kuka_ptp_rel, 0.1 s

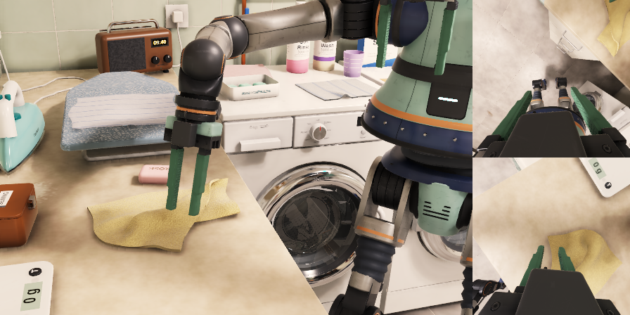R joints 80 44 -76 73 -107 79 -159, 599 -304 70, 28 0 -96, 12 -99 3, 30. L joints 118 5 -83 87 -62 100 -94, 346 -38 282, 0 0 -100, 0 -100 0, 80. Torso joints 342. Camera 1206 145 472, -80 -46 -39, -50 86 1

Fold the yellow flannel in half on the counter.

R: PTP_REL {A1 0.01, A2 -0.72, A3 0.05, A4 -1.48, A5 0.23, A6 -0.46, A7 -1.66}
